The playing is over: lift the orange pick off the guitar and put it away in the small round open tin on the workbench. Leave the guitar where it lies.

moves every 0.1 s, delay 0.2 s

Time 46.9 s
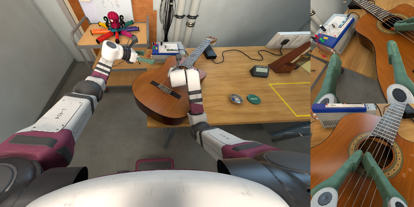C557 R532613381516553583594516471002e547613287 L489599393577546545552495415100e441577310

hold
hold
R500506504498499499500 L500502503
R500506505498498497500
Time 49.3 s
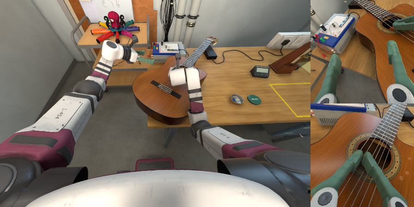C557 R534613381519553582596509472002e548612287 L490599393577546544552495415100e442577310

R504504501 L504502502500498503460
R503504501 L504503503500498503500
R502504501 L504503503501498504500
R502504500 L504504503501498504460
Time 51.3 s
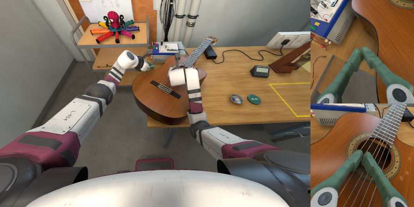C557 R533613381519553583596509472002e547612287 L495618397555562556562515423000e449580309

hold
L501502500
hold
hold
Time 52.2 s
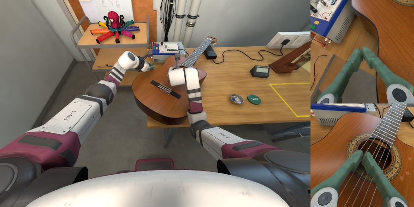C557 R533613381520553582596509472002e547612287 L495618397554562557562516423000e449580308

R499503504 L503504497
hold
hold
R499503503 L503505497
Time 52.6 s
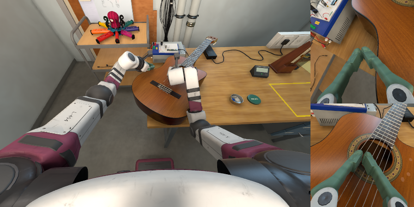C557 R532613382520553582596508472002e546611288 L495618397554562557563516424000e449581308

R498503504
R497503504 L504505497
R496503504
R496503504 L504506497
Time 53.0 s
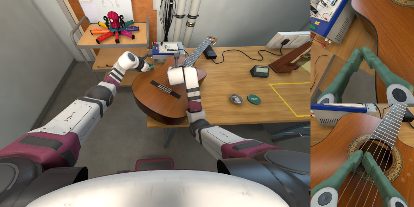C557 R532613383520553582596508472001e546611288 L495618397554562557562516424000e449582308

R496503504
R496503504
R496503504
R496503504
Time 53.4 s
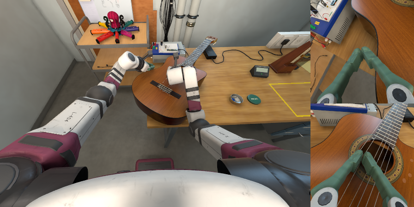C557 R531614383520553582595508471001e545611289 L495618397554562557562516424000e449582308

hold
hold
R495503504 L504506497
R494503505
R494503505
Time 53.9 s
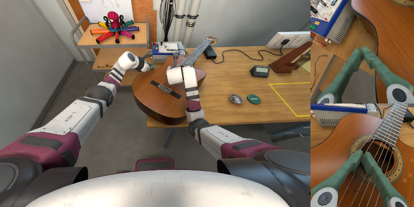C557 R531614383520553582595508471001e545611289 L495618397554562557562516424000e449582308

R494503505
R493503505
R492503505 L504506497
R492503505
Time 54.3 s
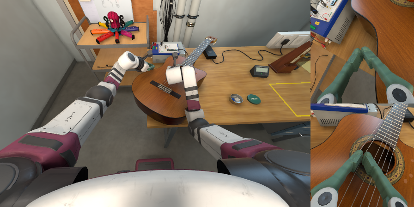C557 R530614384521553582595508471001e544611289 L495618397554562557562517424000e448582308

R492503505
R492503505
hold
hold
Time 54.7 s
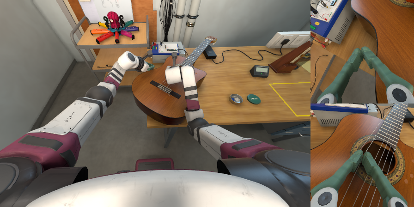C557 R530614384521553582595507471001e544610289 L495618397553562557562517424000e448582308

hold
R493503504500499501505
L503506498
R495503503
hold
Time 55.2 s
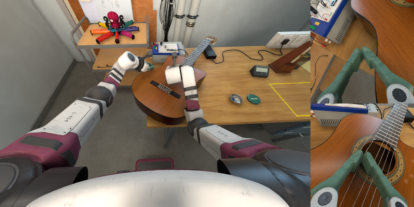C557 R530614384521553582595507471001e543610289 L495618397554562557562517424000e448582308

R495503503
R495504502 L502506499
R496504502
hold
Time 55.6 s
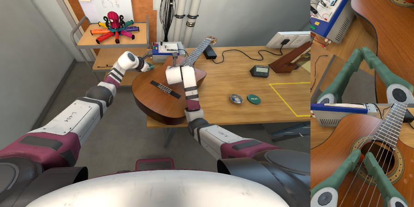C557 R531613384521553582595508471009e544611289 L495618396554562557562516423000e448582308

hold
R495503503
R495502503
R496501503
hold
R496500503
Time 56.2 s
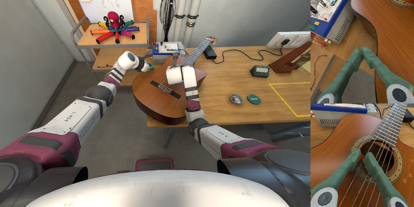C557 R531613383521553582595508471009e545611289 L495618397554562557562516423000e449581308

R496499503
hold
hold
R496499503
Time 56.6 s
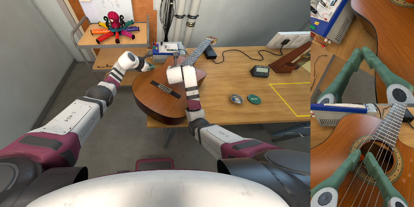C557 R531613383521554582595508471009e545611289 L495618396554562557562516423000e449581308

hold
R496498503
R497498502
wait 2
R499499501499499498500 L501506500
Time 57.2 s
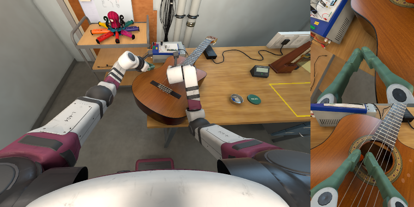C557 R532613383521554582595508471009e545610289 L495618396554562557562516423000e449581308

R501498499498500494500 L500506501
R503497499496502492500 L498506502
R506500499493504491500 L496506504
R506497498492505492500 L495504504
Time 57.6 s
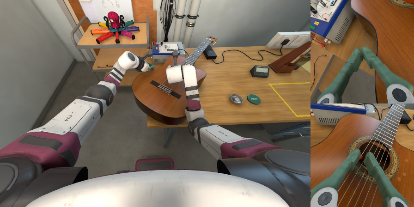C557 R532612382524554581596502471011e545610290 L495618397554562557562516423000e449581309

R505495498492507493540 L495499503
R505493498492508495540 L495494502
R504492499492508497540 L494490502
R505493502492509499540 L492485500
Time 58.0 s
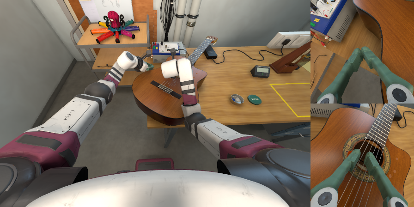C558 R534610381537560571592487463011e541606293 L493619397554562556562515423000e449579309

R505494504493510501540 L491480496
R507496504493510501534 L489478492
R508498504493510501500 L488476488
R507500504495508502500 L489476486
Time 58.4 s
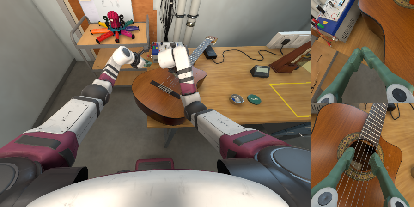C558 R537607382546567558586482452040e539598301 L490611397554562557562516423000e445580308

R507501504497506502500 L490479487
R506503504498504502500 L493485489
R505504503499502501500 L495490491
R503503502499501501500 L497495495
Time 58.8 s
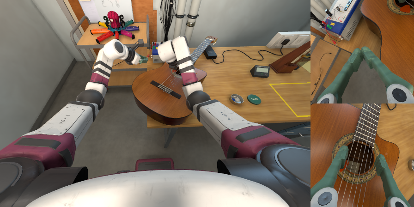C558 R540608384551572547580480444061e541589307 L485602391554562557563516424000e440585306

hold
R500500500500500500500
hold
hold
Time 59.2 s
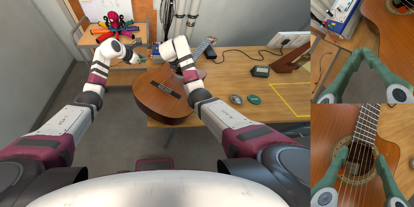C558 R541609385551573545580480443061e542587308 L484600390554562557562516423000e437586305

R498503500
R497506500
R497507500
R498506499
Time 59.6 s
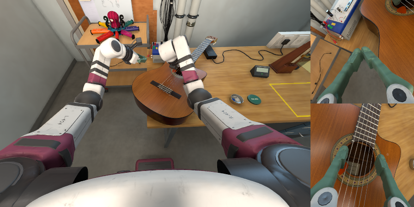C558 R540610385551573546580480443061e541588308 L484600390554562557562516423000e437586305

R499505499
R500503499
R499502498
R498502497
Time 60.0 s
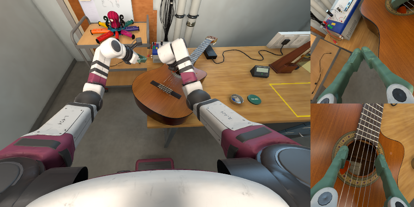C558 R540612385551573546580480443060e541588308 L484600390554562557562516423000e438586305

R498502496
R497502495
R497502495
R497501494
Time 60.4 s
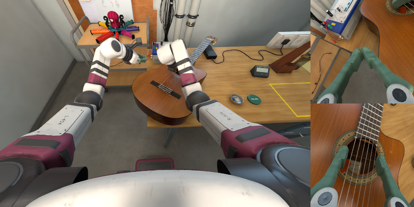C558 R539612383551572546580481443060e540590307 L484600390554562556562516423000e438586305

R497501494
R498502494
hold
hold
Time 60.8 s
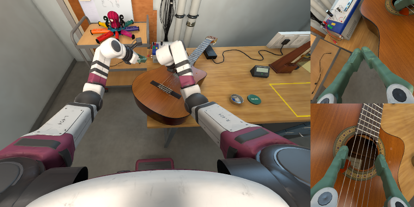C558 R538612381551573546580480443061e539592305 L484600390554562556562516423000e438586305

R500501499
hold
hold
hold
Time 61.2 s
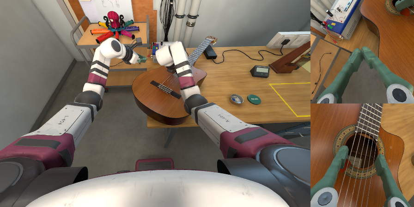C558 R538612381551573546580480443061e539592305 L484600390554562557562516423000e438586305

R498501498
R497501495
R496501494
R496501494
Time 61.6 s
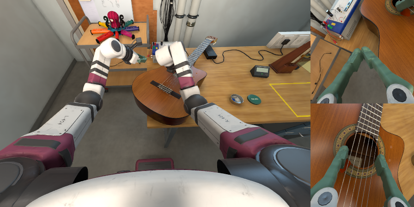C558 R537612380551573546580480443061e538592305 L484600390554562557562516423000e437586305

R496502494
R496501494
R498499496
R498497500 L500500500
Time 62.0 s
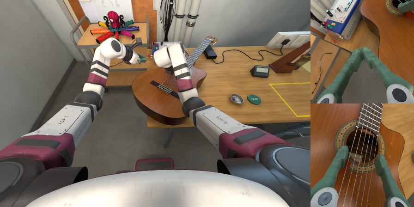C558 R535612378551573546580480443060e537594303 L484600390554562557562516423000e438586305

R496495502
R492495501
R489498499
R488501497
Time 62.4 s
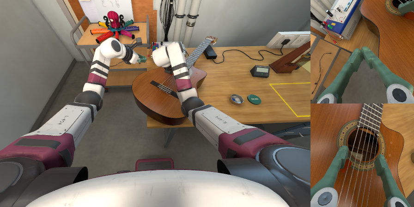C558 R533610377551573545580480443061e535593303 L484600390554562556562516423000e437586305

R491504496
R497506496
R502504496
R506502496
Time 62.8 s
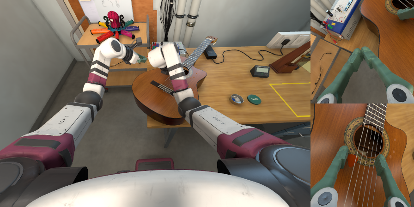C558 R530612376551573546580480443061e533593303 L484600390554562557562516423000e438586305

R508502495
R509501495
R508501495
R508501495
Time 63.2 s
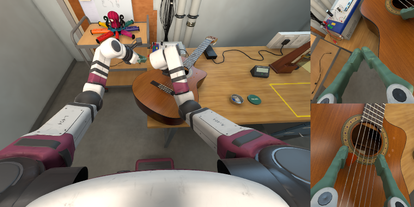C558 R532612375551573546580480443061e533596301 L484600390554562556562516423000e438586305

R507501495
R507501496
hold
hold
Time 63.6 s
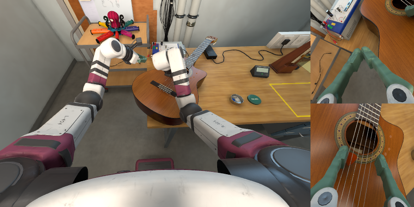C558 R534612372551573546580481443061e535598299 L484600390554562556562515423000e438586305

hold
R505501497
R506501496
hold
L501499499
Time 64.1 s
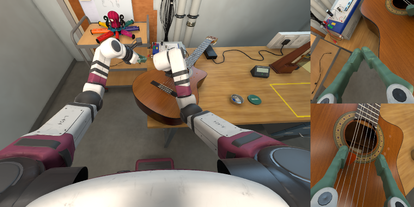C558 R535612372551573546580481443061e536599298 L484600390554562556562515423000e438586305

R499499501
R495497504
R496493503
R498490501
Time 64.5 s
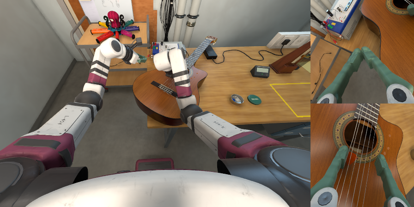C558 R534612372551573546580480443061e535598299 L484600390554562556562516423000e438586305

R501492498
R504494497 L500500499
R506499496
R505503497
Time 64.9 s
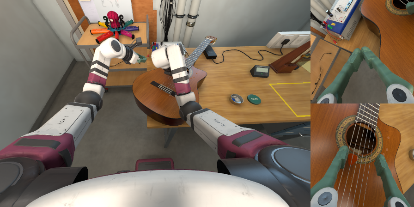C558 R534609373551573546580480443061e534597300 L484600390554562557562516423000e437586305

R502506499 L500500500
R499506501
R494505504
R491504506
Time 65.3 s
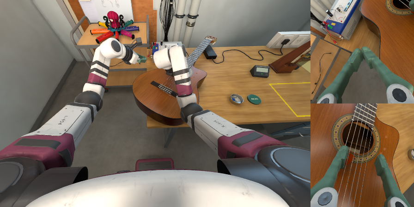C558 R535609371551573546580480443061e535598299 L484600390554562557562516423000e437586305

R493506505
R497508503 L500501502
R500508501 L499502503
R503508498
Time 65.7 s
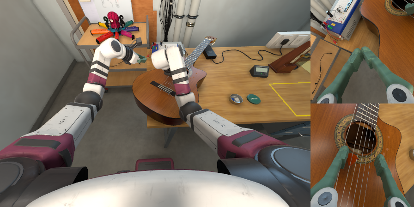C557 R533610374552572546579480442059e534597301 L483599390554562557562516423000e437586306

R504507496
R505504496
R506504495
R507503493
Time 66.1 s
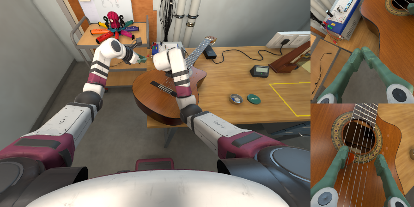C557 R536611371551572547580481443060e535600298 L484600390554562557562516423000e437586305

hold
L501499499
L502499499
L502499499
